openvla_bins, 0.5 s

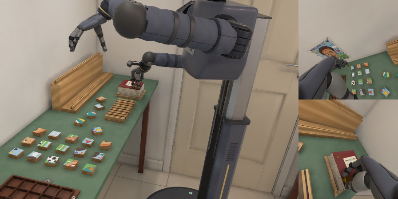R -78 -77 1601, -8 90 43, -46 -41 79, 2, tips 4 32 125, 25 54 125, 6 44 74, -10 40 66, -21 40 58. L -227 -195 1051, -8 90 42, 98 1 17, 96, tips 15 12 123, 21 -106 124, 4 -106 125, -13 -107 122, -28 -104 102. Base. Camera 1470, 8 -90 -42

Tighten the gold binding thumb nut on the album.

128 128 128 128 128 128 0 133 127 127 123 129 128 128 128 128 128 128 128 128 128 128 128 128 128 128 128 128 255 128 128 128 128 128 128 128 128 128 128 128 128 128 128 128 128 128 128
